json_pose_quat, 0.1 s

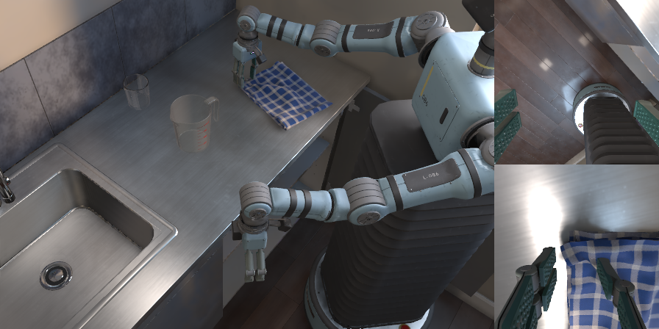R 477 -475 965, 0 0 -100, -86 -52 0, 47. L 552 212 1014, 0 0 -100, 0 -100 0, 120. Camera 675 782 2090, -11 -61 -78, -99 13 4
{"right": {"position": [0.477, -0.475, 0.965], "rotation": [0.001, 0.871, -0.492, 0.001], "gripper": 0.047}, "left": {"position": [0.552, 0.212, 1.014], "rotation": [0.000, -1.000, 0.001, 0.000], "gripper": 0.120}}

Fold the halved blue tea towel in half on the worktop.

{"right": {"position": [0.477, -0.475, 0.957], "gripper": 0.050}}
